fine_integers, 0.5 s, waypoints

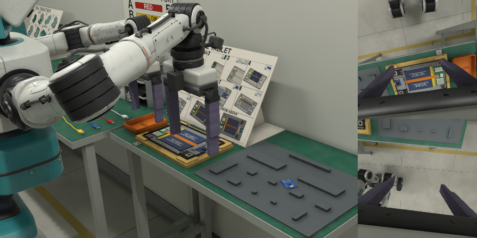R 329 -413 230, 0 0 -100, 0 -100 0, 128. L 440 -11 142, 0 0 -100, 0 100 0, 128. Base. Camera -177 -1151 654, 50 78 -39, 82 -56 -7
32882,-41275,22953,-31415,0,1,12800,44017,-1076,14248,0,31413,0,12800,0,0,0

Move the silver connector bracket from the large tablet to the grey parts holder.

32882,-41275,22953,-31415,0,1,12800,44017,-1076,14248,0,31413,0,12800,872,0,615
